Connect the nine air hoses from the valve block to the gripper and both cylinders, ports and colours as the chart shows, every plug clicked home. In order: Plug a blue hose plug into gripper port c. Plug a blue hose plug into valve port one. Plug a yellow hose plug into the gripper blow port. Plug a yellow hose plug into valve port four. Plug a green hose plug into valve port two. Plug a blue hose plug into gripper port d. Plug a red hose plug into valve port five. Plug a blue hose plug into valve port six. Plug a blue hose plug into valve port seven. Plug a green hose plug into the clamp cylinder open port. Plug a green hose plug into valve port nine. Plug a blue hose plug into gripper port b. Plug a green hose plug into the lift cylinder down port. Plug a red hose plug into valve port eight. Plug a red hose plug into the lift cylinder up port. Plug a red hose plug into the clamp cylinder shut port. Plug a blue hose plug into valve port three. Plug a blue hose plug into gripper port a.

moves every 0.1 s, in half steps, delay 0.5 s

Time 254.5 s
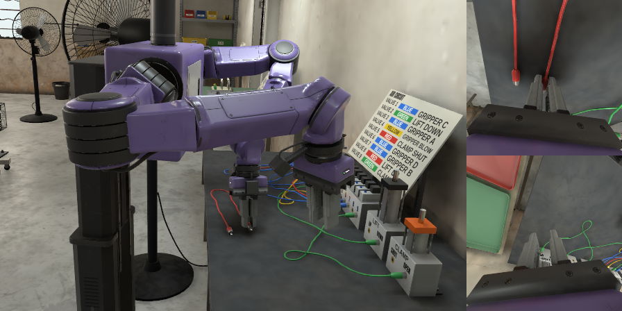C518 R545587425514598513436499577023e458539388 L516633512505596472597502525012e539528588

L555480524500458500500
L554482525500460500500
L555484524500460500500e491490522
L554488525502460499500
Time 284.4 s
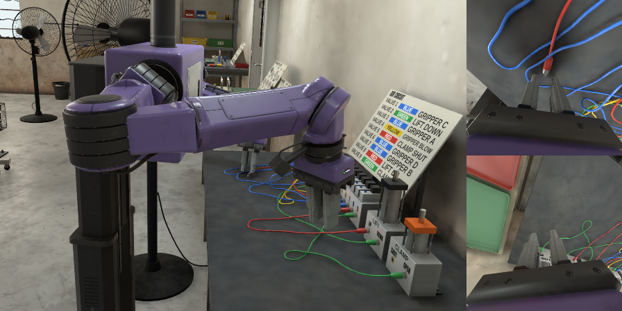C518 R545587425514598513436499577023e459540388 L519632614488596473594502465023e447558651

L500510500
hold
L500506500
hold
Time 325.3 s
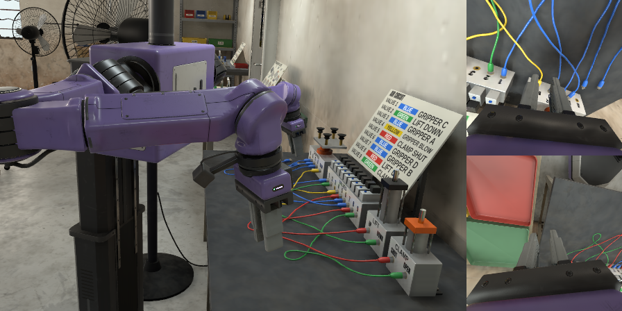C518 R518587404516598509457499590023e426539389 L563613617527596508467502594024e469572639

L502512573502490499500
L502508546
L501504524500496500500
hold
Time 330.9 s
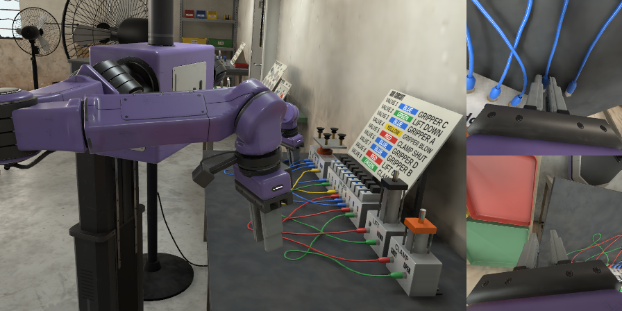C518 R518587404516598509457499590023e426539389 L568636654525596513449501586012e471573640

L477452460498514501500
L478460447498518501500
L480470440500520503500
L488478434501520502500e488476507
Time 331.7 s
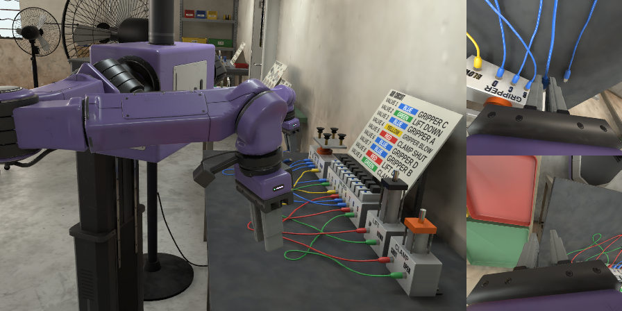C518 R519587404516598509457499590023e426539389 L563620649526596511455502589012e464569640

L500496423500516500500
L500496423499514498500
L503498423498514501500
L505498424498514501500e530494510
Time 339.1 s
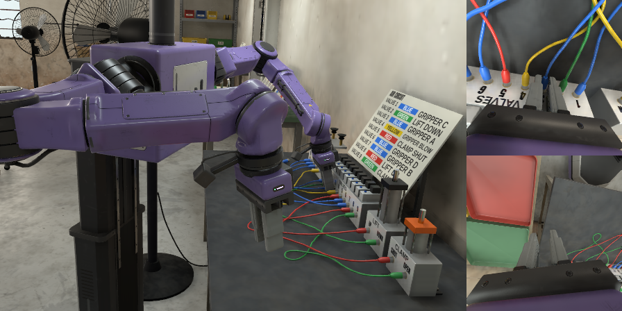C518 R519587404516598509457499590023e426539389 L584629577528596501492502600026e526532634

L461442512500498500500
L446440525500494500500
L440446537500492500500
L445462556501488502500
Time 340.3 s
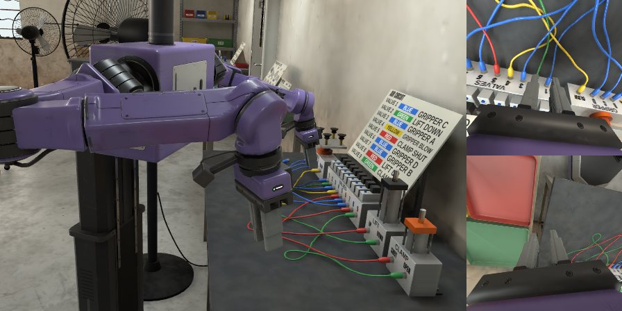C518 R518587404516598509457499590023e426539389 L571614590528596503482502598023e495554646

L481504604503474500500
L481506604502476499500
L481510604500476500500e460516487
L482514603500474500500
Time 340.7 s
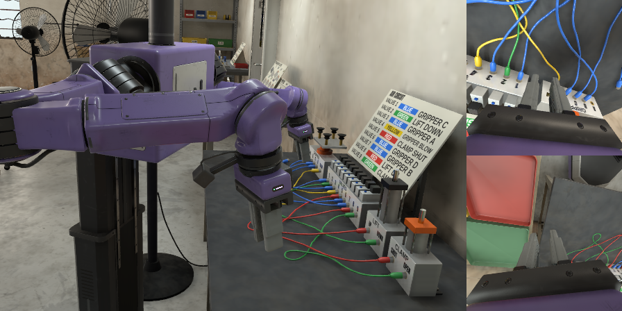C518 R518587404516598509457499590023e426539389 L567615607527596506469502595023e479563645

L484518602501472502500
L485520601503472500500e484510489
L487522602503472500500
L486520598502472499500
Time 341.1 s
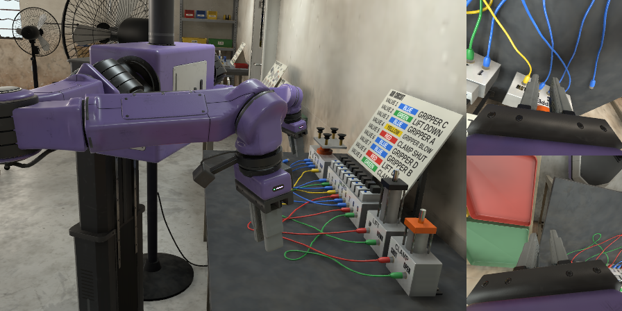C518 R518587404516598509457499590023e426539389 L564615625525596511455502589023e470567642

L488518591500474500500e499508496
L489514573500480500500
L492512553500486500500
L496508531502492499500
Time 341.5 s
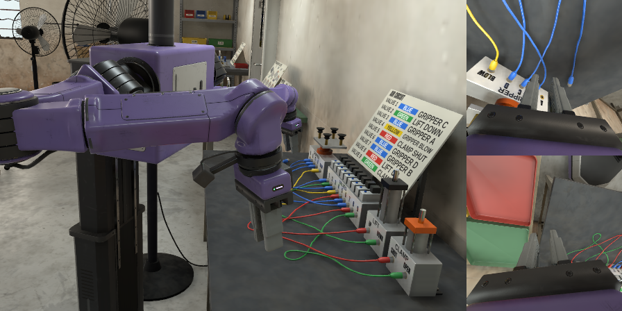C518 R518587404516598509457499590023e426539389 L562618642523596515442502581023e465568641

hold
hold
hold
L501506502
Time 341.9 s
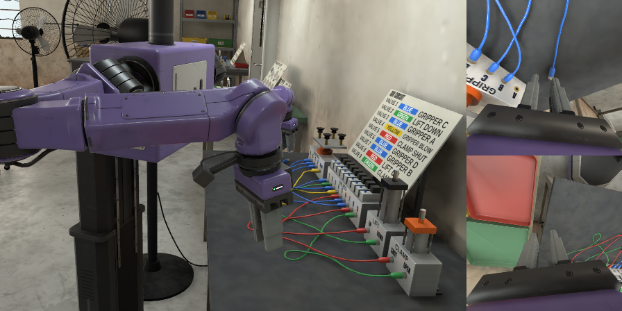C518 R518587404516598509457499590023e426539389 L560621658521596518430502571023e465570640

L502514503501498502500e503490508
L503524508e506482511
L503532508502498499500
L502530506
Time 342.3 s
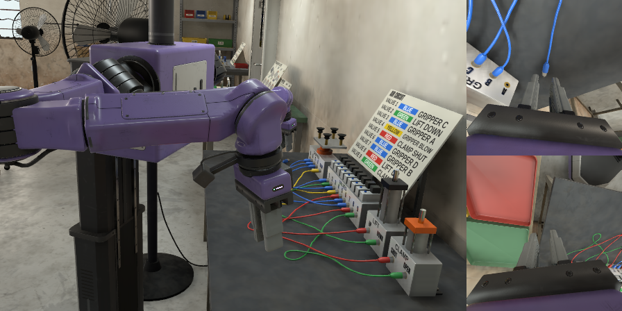C518 R518587404516598509457499590023e426539389 L559622662521596519428502569023e465570639

L500526500
L500514500
R500500500
L500502500
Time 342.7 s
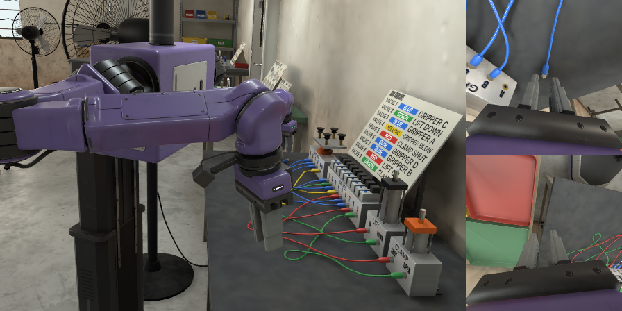C518 R518587404516598509457499590023e426539389 L559625663520596520427501568023e465569640

hold
hold
L500502500
L500506500
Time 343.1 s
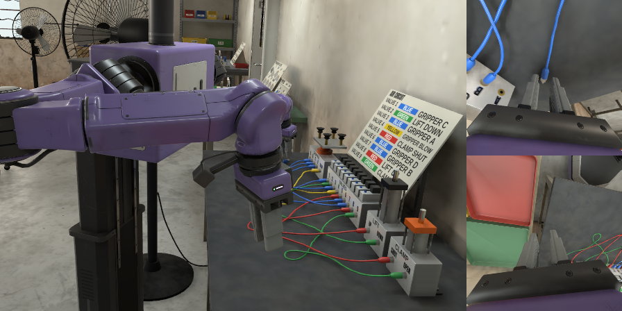C518 R518587404516598509457499590023e426539389 L560629663521596520427501568023e466568640

L498510501
L501512502498498501500
L501514502
L500514500
L500514500
L500512500
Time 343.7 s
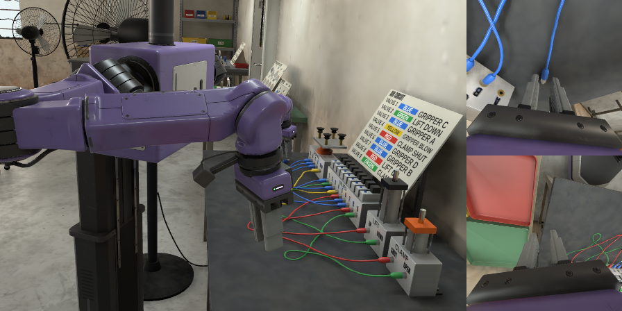C518 R518587404516598509457499590023e426539389 L560630663521596520427501568023e466569640

L500512500
L500512500
L500512500
L500510500
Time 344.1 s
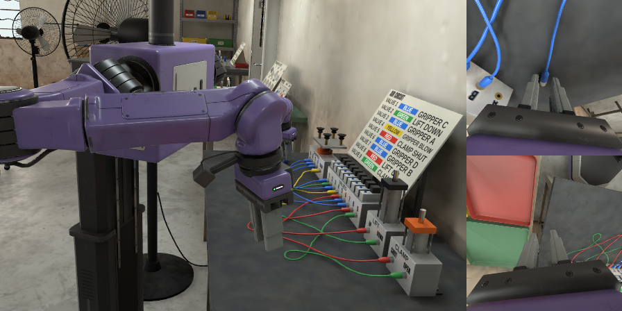C518 R519587404516598509457499590023e426539389 L560632664520596520426502567023e466569641

L500508500
L500506500
hold
hold
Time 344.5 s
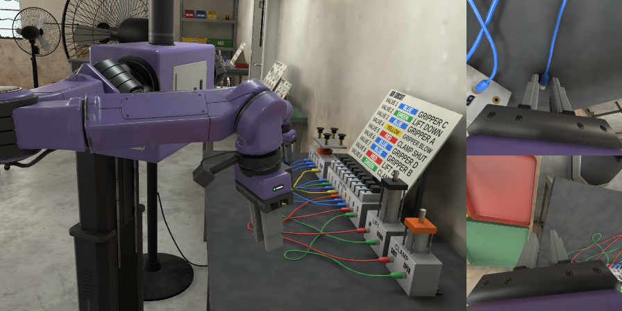C518 R518587404516598509457499590023e426539389 L560634664520596520426502567023e467569640

hold
L500500500500500500477
hold
hold
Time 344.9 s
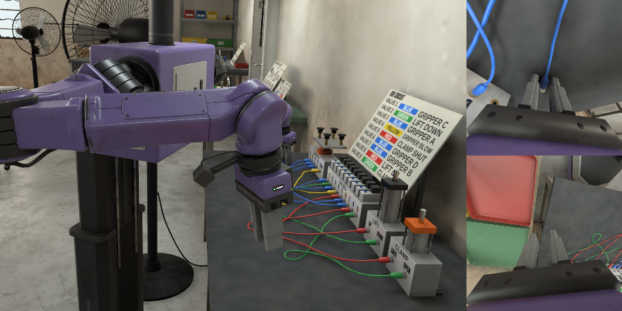C518 R519587404516598509457499590023e426539389 L560636664520596520426502567023e467569640

hold
hold
hold
hold
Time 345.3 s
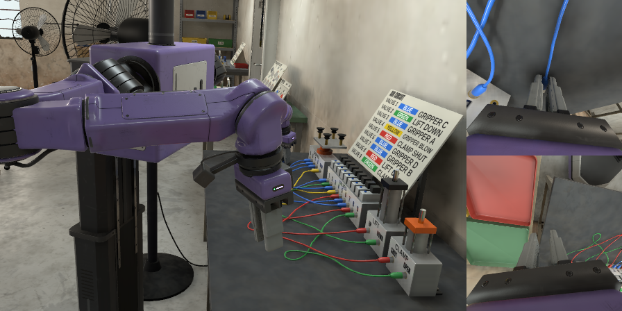C518 R519587404516598509457499590023e426539389 L560636664520596520426502567012e467569640

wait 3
L499494498
L499486498500502500500
L500478500500506500500
L503474498500510500500e494500499
L506476495500518500500
L508482491500526500500
L510488493500532500500
L510490490500536500500
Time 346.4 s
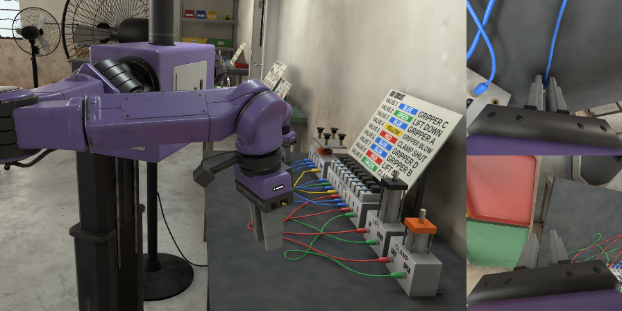C518 R519587404516598509457499590023e426539389 L560635664520596520427502568012e467569641

L511490492500536500500e499502498
L510492490500536500500
L510492490500536500500
L512494489500536500500
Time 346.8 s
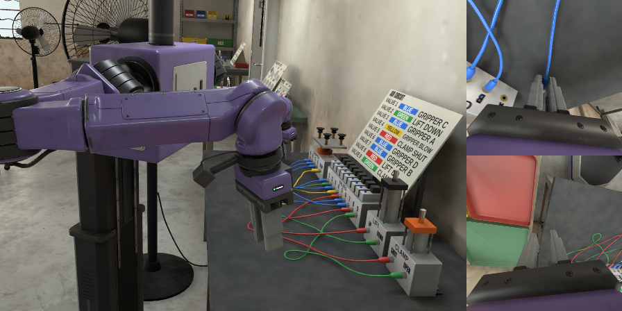C518 R519587404516598509457499590023e426539389 L561631663522596517435502576012e466569641

L516494488500536500500
L519498488500536500500e511502502
L523498488500536500500
L528500487500534500500
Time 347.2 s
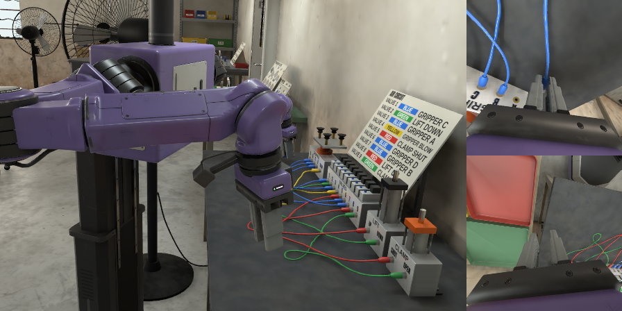C518 R519587404516598509457499590023e426539389 L562629661525596512453501588012e466568641

L532502489500530500500
L531502492500524500500
L528502497
L522502499500508497500
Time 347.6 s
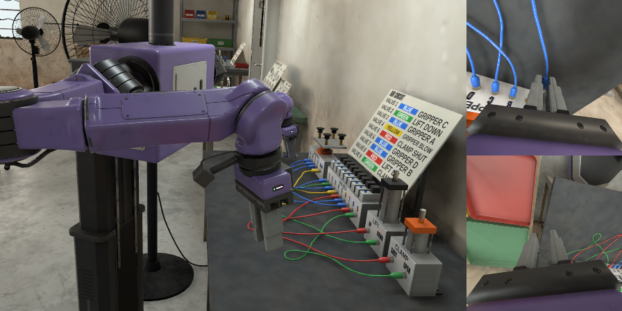C518 R518587404516598509457499590023e426539389 L565629659527596506473501596012e467568641

L513502500e512506499
hold
L500500500500500500500
L498500501
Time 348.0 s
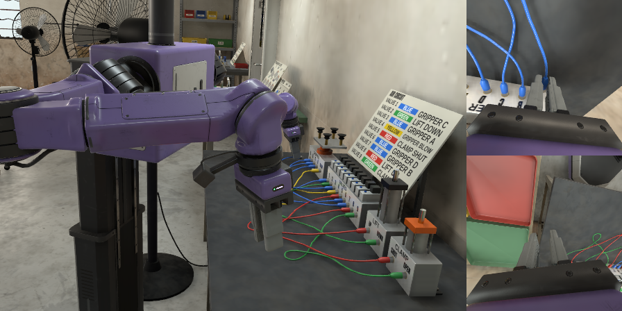C518 R519587404516598509457499590023e426539389 L570629657528596502490501599012e472567642

hold
hold
hold
hold
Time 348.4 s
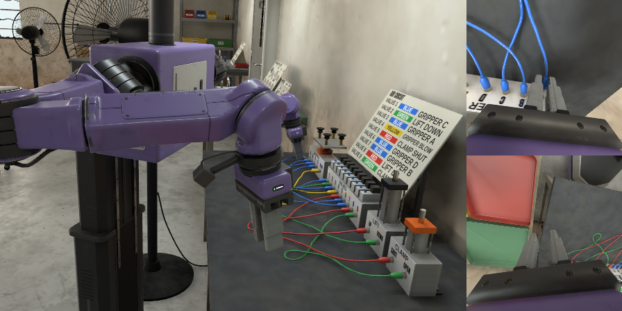C518 R519587404516598509457499590023e426539389 L572629657529596501492501600012e474568642

hold
L504500499
L509500498
L512498499
L513498500
L511498502
L511500502
L510500500
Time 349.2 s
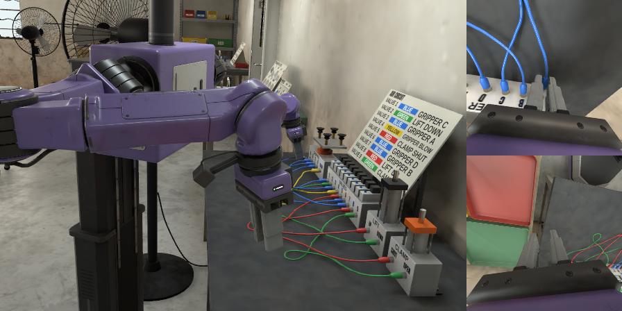C518 R518587404516598509457499590023e426539389 L572629657528596501492501600012e474568642

L507500500
L504500499
L504500499
L504500499
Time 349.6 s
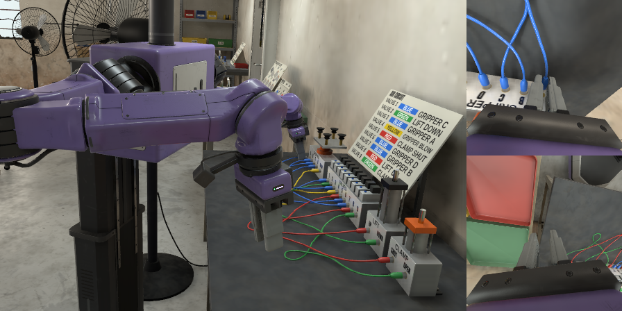C518 R519587404516598509457499590023e426539389 L574629657528596501492501600012e476567643

L507500500
L507500500
L509500498
R500500500 L509500498
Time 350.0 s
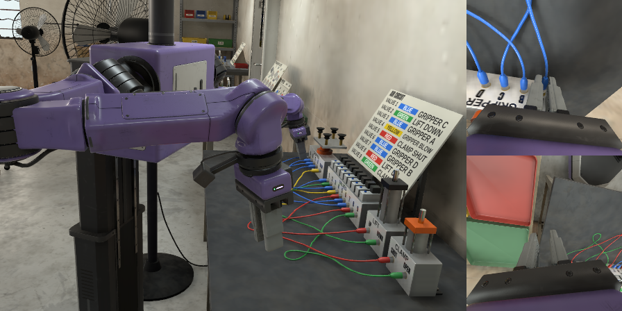C518 R518587404516598509457499590023e426539389 L575629657528596501492501600012e477567643

L510500500
L510500500
L512500499
L513502500
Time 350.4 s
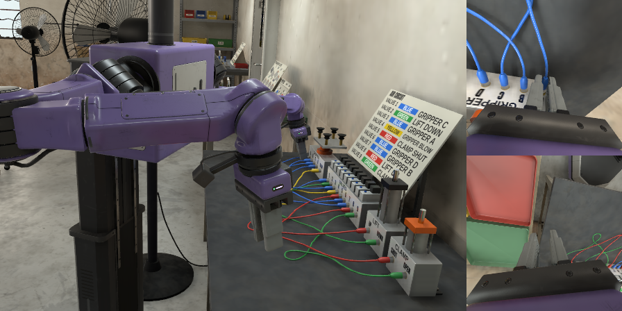C518 R518587404516598509457499590023e426539389 L576629657528596501492501600012e478566643

L513502500
L514502499
L516502501
L517502500
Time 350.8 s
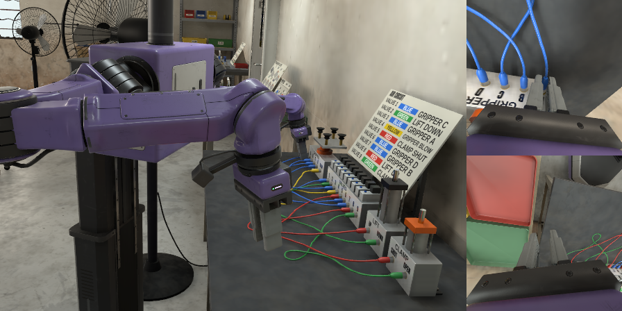C518 R518587404516598509456499590023e426539389 L577629657528596501492501600012e479566643

L516502501
Le508506497
L503502500500500500500
hold
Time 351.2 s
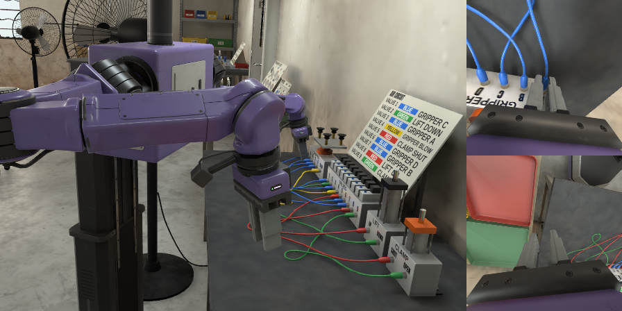C518 R518587404517598509456499590023e426539389 L577629657528596501491501600012e480566644

hold
hold
hold
hold
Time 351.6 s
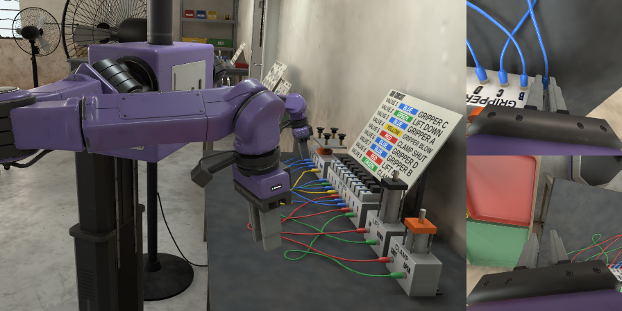C518 R518587404517598509457499590023e426539389 L578629657528596501492501600012e481565644

L503502498
L500502497
L498502497
L496502498499502498500
